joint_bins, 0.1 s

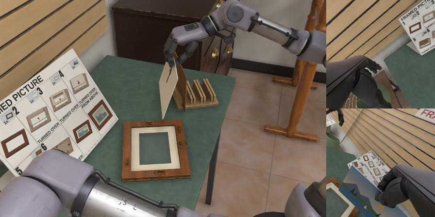R joints -1 17 112 42 -55 -29, 521 -262 1122, 35 16 -92, 79 49 38, 0, tips 15 40 124, 21 54 124, 5 51 126, -11 50 121, -28 49 110. L joints 22 23 85 23 -70 -2, 593 425 1120, 0 0 -100, -100 0 0, 96, tips 15 12 123, 26 -105 124, 5 -106 125, -16 -106 122, -40 -102 103. Torso joints 713. Camera 247 604 1667, 26 -74 -62, -94 -33 -1

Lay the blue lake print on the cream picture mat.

127 122 122 130 135 120 0 128 128 128 128 128 128 128 128 128 128 128 128 128 128 128 128 128 128 128 128 128 255 128 128 128 128 128 128 128 128 128 128 128 128 128 128 128 128
